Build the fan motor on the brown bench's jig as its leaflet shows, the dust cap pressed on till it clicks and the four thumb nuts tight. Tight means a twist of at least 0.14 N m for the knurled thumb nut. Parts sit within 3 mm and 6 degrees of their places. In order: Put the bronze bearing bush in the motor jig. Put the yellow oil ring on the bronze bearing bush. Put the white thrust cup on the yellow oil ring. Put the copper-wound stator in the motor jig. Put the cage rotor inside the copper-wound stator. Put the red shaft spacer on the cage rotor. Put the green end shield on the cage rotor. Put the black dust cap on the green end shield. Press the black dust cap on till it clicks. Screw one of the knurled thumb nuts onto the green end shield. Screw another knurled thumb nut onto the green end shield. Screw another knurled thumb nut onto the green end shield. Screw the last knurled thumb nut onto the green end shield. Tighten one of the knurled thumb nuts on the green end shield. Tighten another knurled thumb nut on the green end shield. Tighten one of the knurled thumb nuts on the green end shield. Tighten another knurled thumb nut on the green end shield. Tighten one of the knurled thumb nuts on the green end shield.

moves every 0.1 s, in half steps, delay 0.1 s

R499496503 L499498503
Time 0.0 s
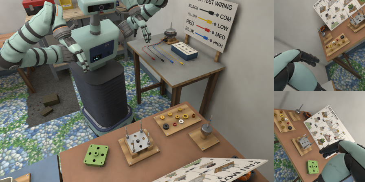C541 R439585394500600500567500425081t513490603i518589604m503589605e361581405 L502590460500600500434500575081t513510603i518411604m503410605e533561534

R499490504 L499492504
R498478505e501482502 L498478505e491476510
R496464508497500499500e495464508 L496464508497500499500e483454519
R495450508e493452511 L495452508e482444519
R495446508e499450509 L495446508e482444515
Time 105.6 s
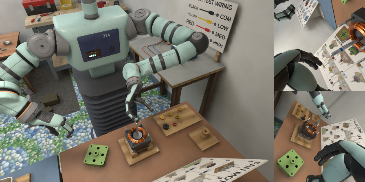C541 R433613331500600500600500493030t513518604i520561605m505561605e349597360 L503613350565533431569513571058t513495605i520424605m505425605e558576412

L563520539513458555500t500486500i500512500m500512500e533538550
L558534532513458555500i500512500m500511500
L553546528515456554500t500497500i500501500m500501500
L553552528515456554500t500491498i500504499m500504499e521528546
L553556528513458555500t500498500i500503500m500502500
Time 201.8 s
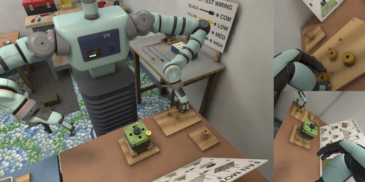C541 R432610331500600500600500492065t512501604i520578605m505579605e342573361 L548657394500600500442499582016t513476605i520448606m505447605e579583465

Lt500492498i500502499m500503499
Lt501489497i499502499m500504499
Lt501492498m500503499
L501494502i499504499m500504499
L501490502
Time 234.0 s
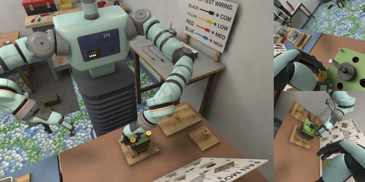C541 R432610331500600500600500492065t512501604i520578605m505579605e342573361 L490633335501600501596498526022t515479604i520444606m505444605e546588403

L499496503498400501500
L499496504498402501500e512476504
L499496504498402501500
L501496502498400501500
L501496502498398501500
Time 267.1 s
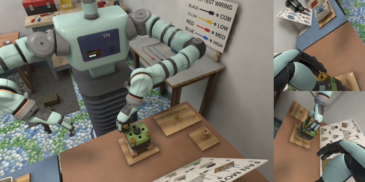C541 R432610330500600500600500492065t512501604i520578605m505579605e342573361 L482632350501600501563499577013t513475604i520449605m505450605e557582411

L503498503499598503500
L503500501501598502500
L503498501501598502500
L503498501498598501500
L503498501500598500500
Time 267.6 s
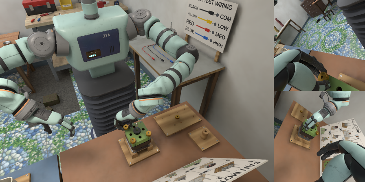C541 R432610331500600500600500492065t512501604i520578605m505579605e342573361 L482632351500600501599500486013t513475604i520449605m505449605e549587405

L503498501500590500500
L503498501500556500500
hold
hold
hold
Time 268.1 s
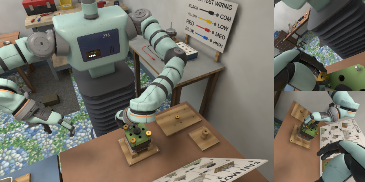C541 R432610331500600500600500492065t512501604i520578605m505579605e342573361 L483632351500600501579501438014t513475604i520449605m505449605e535585397

Lt499493498i499506498m500505498
L503498501500498500500t500498500i500502500m500502500
L503498501500490500500t500501500i500499500m500499500
L503498501497476499500t500501500i500499500m500499500
L503498501499444498500t500502500i500498500m500498500
L503498501500412500500t500503500i500498500m500498500
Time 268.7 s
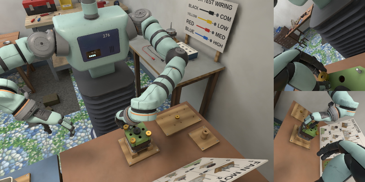C541 R432610330500600500600500492065t512501604i520578605m505579605e342573361 L483632351500600501584500446017t513476604i521447606m505448606e537586398

L503498503498398501500t500505500i500494500m500494500
L501496504498396501500t500503500i499493499m500494499
L501496502499394503500i499495499
L501496502499394503500i500498500m501498500
L499496504498396501500i500501500
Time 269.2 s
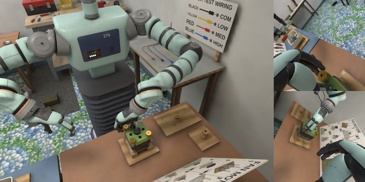C541 R432610331500600500600500492065t512501604i520578605m505579605e342573361 L483633350501600501594499535027t513480604i520440605m505441605e554585409

L498496505498396501500i500501500
L499496503498396501500
L501496502498396501500
L501496502498394501500
L503496503497394499500
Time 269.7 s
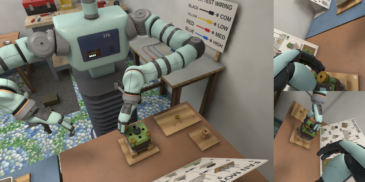C541 R432610330500600500600500492065t512501604i520578605m505579605e342573361 L483633350499600501521499598029t513481604i520441605m507438606e554580408

L501496502499396498500
L499496503499400498500
L499496503499420496500
L499496503501444496500
L499496504501454497500e451456477
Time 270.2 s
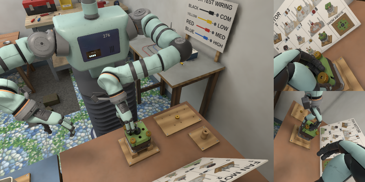C541 R432610330500600500600500492065t512501604i520578605m505579605e342573361 L483633350499600500435500576027t513481604i520441605m506441605e536574395

L498498507502458499500m499500500e422386479
L502498506502464499500e404358488
L506494500498478501500e438416499
hold
L507494502
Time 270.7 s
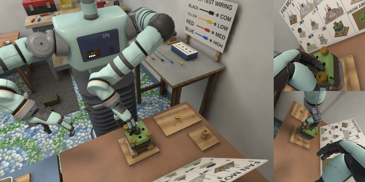C541 R431610331500600500600500492065t512501604i520578605m505579605e342573361 L482633350500600500413500549027t513481604i520441605m506442605e518550391

Lm500497500
Lt500496500i500504500m500503500
Lm500504500
Lt500496500i500504500
Lt500496500i500504500m500498500
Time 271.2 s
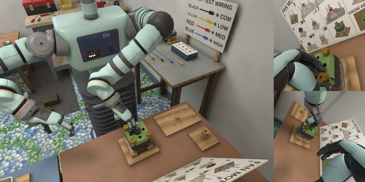C541 R432610330500600500600500492065t512501604i520578605m505579605e343573361 L483632350500600499413500549021t513478604i520443605m506446605e518549392

Lt500501500i500504500
L501498504t500499500i500501500m499501500
Lt500496499m499504499
Lt501491498i500502499m499505499
L503498503501518502500t501489497i499503499m500505498
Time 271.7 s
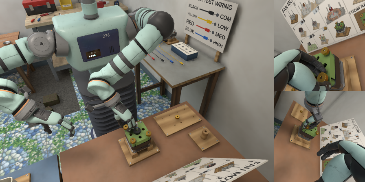C541 R432610330500600500600500492065t512501604i520578605m505579605e342573361 L483632350500600499413500549018t513477604i520447605m506447605e518549392

L503498503501560502500
L503498503500594500500i499503499m500505498
L503498503500606500500t499490497
L503498503501608502500
L503498501499610503500e594536547
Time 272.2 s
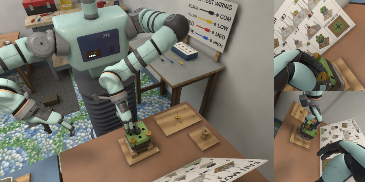C541 R432610331500600500600500492065t512501604i520578605m505579605e343573361 L483633350500600501456499590014t515475604i519448604m506449605e535554396

L503498501498610501500
L503498503498608501500
L503498503501602502500t497491498e526482525
L503498503499588503500
L502494499497576503500t500494499e506504504
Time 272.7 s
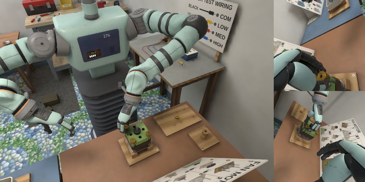C541 R432610330500600500600500492065t512501604i520578605m505579605e342573361 L483633350501600502552497585011t514472603i519448604m505449604e551557406

L502494499498576501500t500494498i500504499m500504499e519562506
L502496499498590501500
L503496501499604504500t499493498
L503496501499610504500
L501496502499612503500i499505499
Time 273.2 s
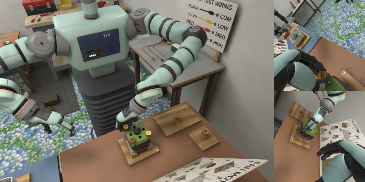C541 R432610331500600500600500492065t512501604i520578605m505579605e342573361 L483633350501600501598499520010t515471603i520448605m506450605e552571406

L499496503501610502500m499505498
L501496504501596502500e419536459
L501496504498554501500
L503496503498518501500
L503496503
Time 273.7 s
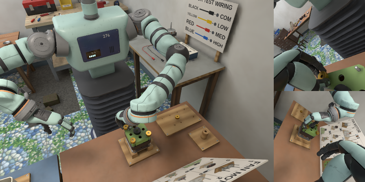C541 R432610330500600500600500492065t512501604i520578605m505579605e342573361 L483633350500600501580501439010t515472604i520448605m505450605e536581396

hold
Lt499495499i500503499m500503499
L503498501499498498500t500499500i500501500m500501500
L503498503499496498500t500501500i500499500m500499500
L503498503500488500500t500502500i500499500m500499500
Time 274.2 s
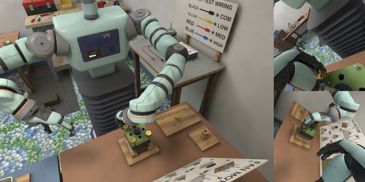C541 R432610330500600500600500492065t512501604i520578605m505579605e342573361 L483633350501600501579500439011t515472604i520447605m505449605e535581396

L503498503500472500500t500502500i500498500m500498500
L503498503500438500500t500503500i500497500m500498500
L501498504498408501500t499505500i500494500m500493499
L501496504498396501500t499505500m500493499
L501496504499394503500t499505501m501493500
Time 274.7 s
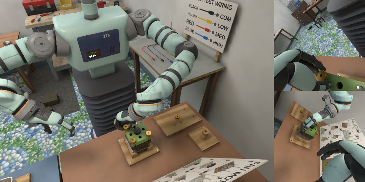C541 R432610330500600500600500492065t512501604i520578605m505579605e342573361 L483633350501600501599499490021t514476604i520442605m505444605e546582402

L501496502498396501500t499503500i500499500m501498500
L501496502498398501500t499502500
L499496504499400503500i500501500m500501500
L498496505499404503500
L499496504498402501500
